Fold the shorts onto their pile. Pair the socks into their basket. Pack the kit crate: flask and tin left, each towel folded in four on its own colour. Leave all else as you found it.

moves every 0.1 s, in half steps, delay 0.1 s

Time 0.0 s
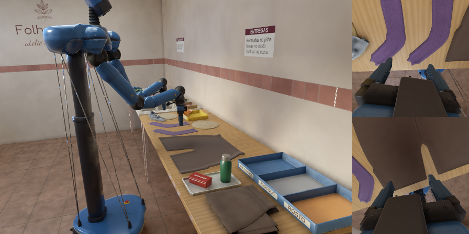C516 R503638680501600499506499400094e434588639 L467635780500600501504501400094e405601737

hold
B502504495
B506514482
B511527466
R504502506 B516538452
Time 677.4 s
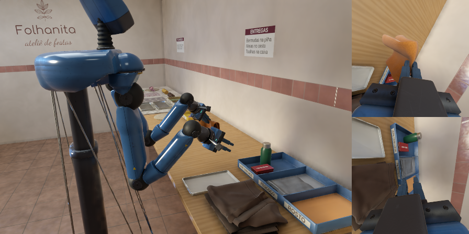C516 R556615510575552541546415525018e455639490 L545613608555570546554428544009e455629588

B496496489
B499498495
B503496491
B506492481
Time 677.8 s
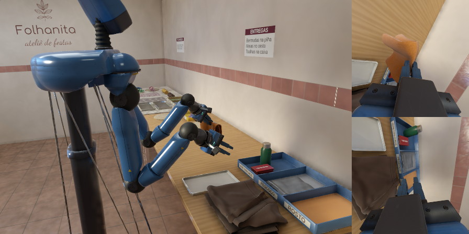C516 R554615503576552538547415523018e452639486 L546613602557570544556428542009e456629584

B509489470
R504502492500500500500 L503500492502500502500 B511485461
B513481452
R500500498 B515477445
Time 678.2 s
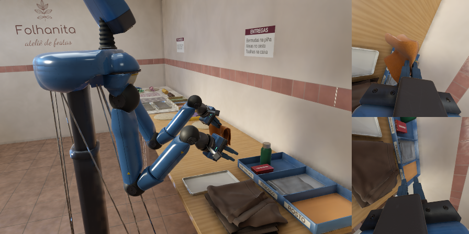C516 R556615485580552530549415519018e453639479 L559613584560570538560429536009e465629576

L500498498 B517475438
B519473432
B520471427
B520470424
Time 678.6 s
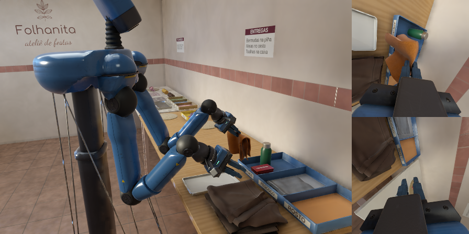C516 R555615449584552513552415509018e452639464 L577613545567570525566429524009e483629557

B520469422
B521468421
B521469423
B520470425
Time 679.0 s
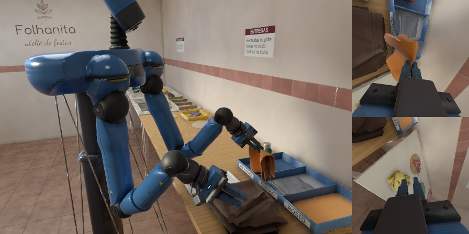C516 R542615401585552490552415495018e446639442 L589613488571570507570429505009e503629521

B519472428
B518474434
B516476440
B514479447
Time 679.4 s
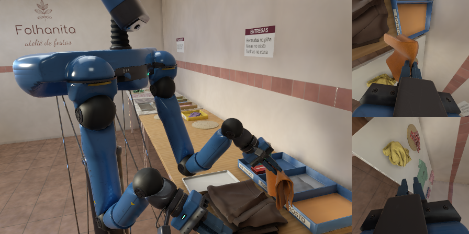C516 R523615368581552473550415484018e438639428 L587613443571570492570429490009e510629494

B512483455
B510487465
B508490475
B505494484
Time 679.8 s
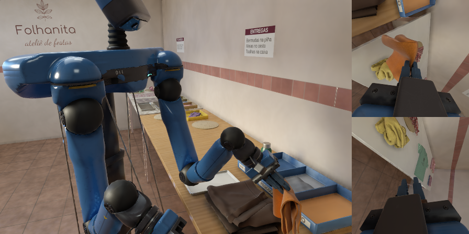C516 R510615352577552464548415478018e432639421 L582613419569570484568429483009e511629479

hold
hold
B500500500
hold
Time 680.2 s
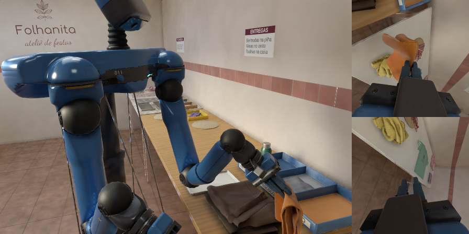C516 R508615351577552463547415478018e431639420 L581613418569570483568429482009e511629477

hold
hold
hold
hold
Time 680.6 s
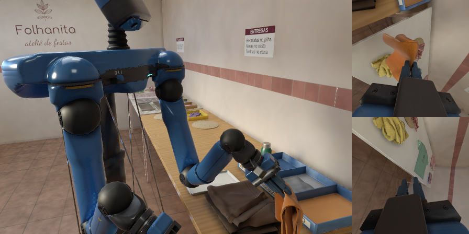C516 R508615350577552463547415478018e431639420 L581613417569570483568429482009e511629477

hold
hold
hold
hold
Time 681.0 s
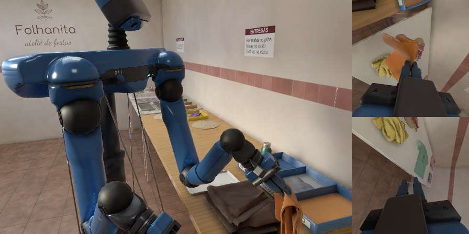C516 R508615351577552463547415478018e431639420 L581613418569570483568429482009e511629477

hold
hold
L509498513500498500500
L520498525500496500500
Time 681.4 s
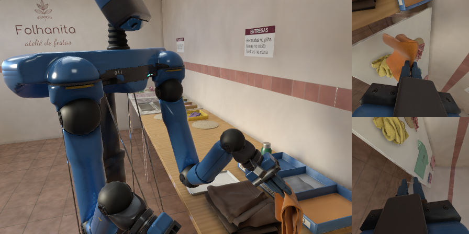C516 R508615351577552463547415478018e431639420 L582613418569570483568429482009e511629477

L530500538500494500500
L535502546502492500500
L539504551502490502500
L541506553500490502500
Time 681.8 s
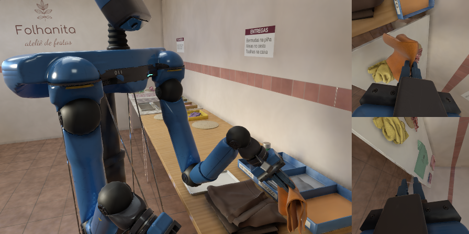C516 R508615351577552463547415478018e431639420 L588614426570571487569429486009e513630480

L545508555500488500500
L550508557500488500500
L554508560500488502500
L554508560500488502500
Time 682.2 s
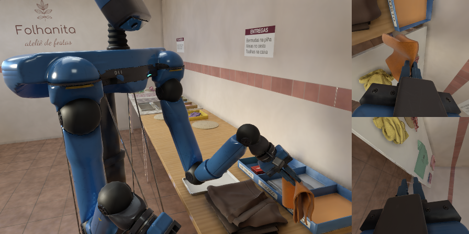C516 R508615351577552463547415478018e431639420 L599615439570571493571430492009e517630484

L554506558500488500500
L553504555500488500500
L549506551500488502500
L545506547500490502500
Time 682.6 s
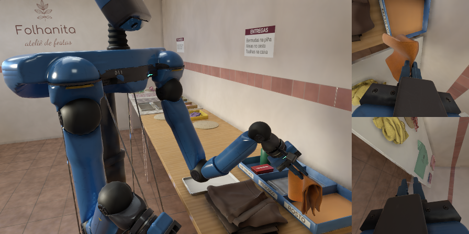C516 R508615351577552463547415478018e431639420 L611617452569572499572431498009e522630488

L547506545500490500500
L549506543500490500500
L549508543500490500500
L549510545500490500500
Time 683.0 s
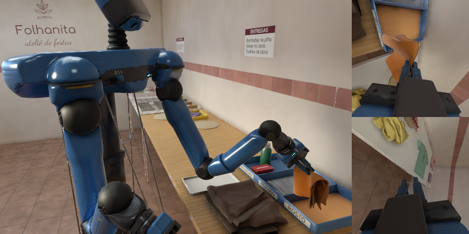C516 R508615351577552463547415478018e431639420 L623619463569573505573431504009e528628491

L549514545500490500500
L551514543500490498500
L551514541500490498500
L553512541500490500500
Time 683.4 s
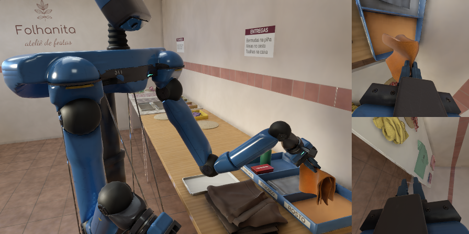C516 R508615351577552463547415478018e431639420 L635623473568572510572431509009e533626493

L552512539500490500500
L550514535498490500500
L546514533498492498500
L542514531500492498500
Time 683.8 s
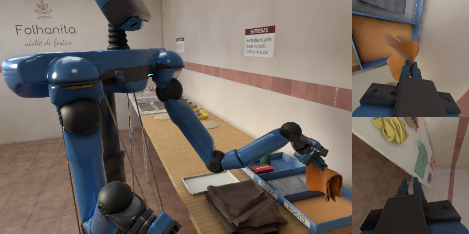C516 R508615351577552463547415478018e431639420 L645625480567573514571431514009e538623495

L539512524500494500500
L537510522500494500500
L531508518
L523506513500496500500
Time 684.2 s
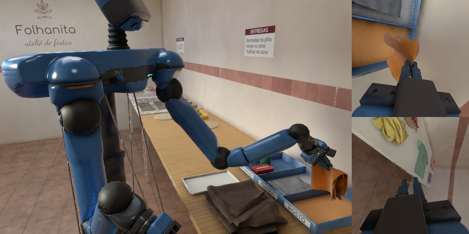C516 R508615351577552463547415478018e431639420 L654628485567572518570431517009e543620496

L512502507
L502500502
hold
hold
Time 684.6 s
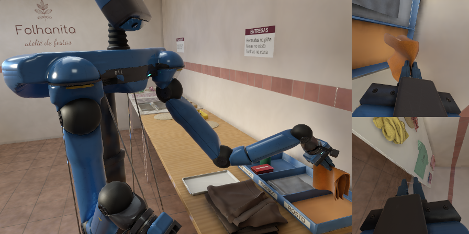C516 R508615351577552463547415478018e431639420 L656629487566573519570431518009e545619496

L498500500498498500500
L500500500
hold
hold
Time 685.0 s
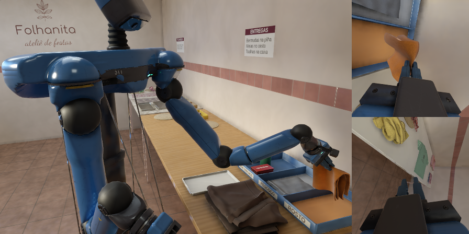C516 R508615351577552463547415478018e431639420 L656629487566573519570431519009e545619496

hold
hold
hold
hold
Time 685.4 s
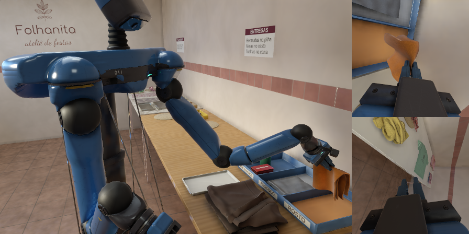C516 R508615351577552463547415478018e431639420 L656629487566573519570431519009e546618496

hold
hold
hold
hold
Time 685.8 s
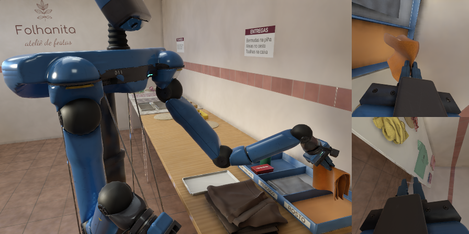C516 R508615351577552463547415478018e431639420 L656629487566573519570431519009e546618496

hold
hold
hold
hold
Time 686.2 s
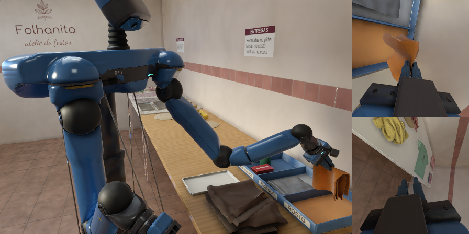C516 R508615351577552463547415478018e431639420 L656629487566573519570431519009e546618496

hold
hold
L508502503
L518506505500500498500
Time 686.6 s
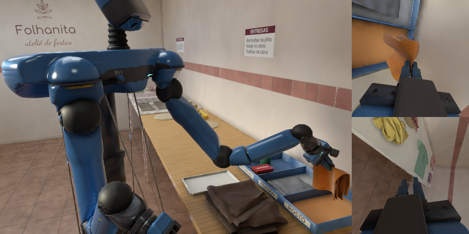C516 R508615351577552463547415478018e431639420 L657629487566573519570431519009e546618496

L528512506
L536514504
L540516505500500498500
L540516505500500496500
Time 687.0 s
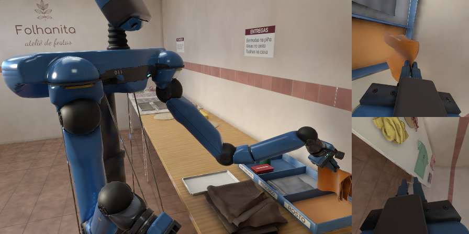C516 R508615351577552463547415478018e431639420 L663632488567572519570431518009e549616496

L538516506
L534516506498500496500
L530520506
L524520506500500498500
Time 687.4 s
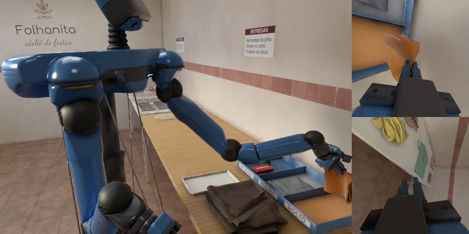C516 R508615351577552463547415478018e431639420 L672637489568571519568429518009e555610497

L520518507
L516518505500498498500
L512520505
L512520503500500498500
